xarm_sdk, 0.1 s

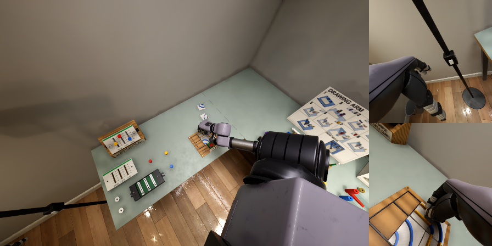R 286 -443 30, 8 4 -100, 97 -24 7, 0, tips 15 39 124, 21 54 125, 5 51 125, -12 43 56, -28 40 51. L 593 425 213, 0 0 -100, -100 0 0, 96, tips 15 12 123, 26 -105 124, 5 -106 125, -16 -106 122, -40 -102 103. Base. Camera 194 -55 882, 24 -40 -88, -86 -52 0
right.set_servo_cartesian([286.2, -443.1, 30.0, 176.1, -3.4, 76.3])
right.set_gripper_position(0)
right.move_thumb(15.3, 39.4, 124.3)
right.move_index(21.1, 54.5, 125.4)
right.move_middle(5.0, 51.2, 125.5)
right.move_ring(-11.8, 42.6, 55.6)
right.move_little(-27.7, 39.9, 51.1)
left.set_servo_cartesian([592.9, 424.7, 213.1, -180.0, 0.0, -90.0])
left.set_gripper_position(850)
left.move_thumb(15.0, 12.0, 123.1)
left.move_index(25.9, -105.4, 124.4)
left.move_middle(5.0, -106.2, 125.3)
left.move_ring(-16.1, -106.4, 121.7)
left.move_little(-39.7, -102.0, 103.2)
base.move(0.0, 0.0, 0.0)

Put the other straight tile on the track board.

right.set_servo_cartesian([286.3, -442.9, 26.8, 178.9, -1.6, 76.2])
right.move_thumb(15.8, 46.0, 122.3)
right.move_index(20.7, 51.4, 124.2)
right.move_middle(5.0, 47.7, 124.0)
right.move_ring(-11.6, 42.7, 55.5)
right.move_little(-27.5, 40.0, 51.0)
left.set_servo_cartesian([592.5, 424.7, 212.8, -180.0, 0.0, -90.0])
base.move(-0.1, 0.1, 0.0)
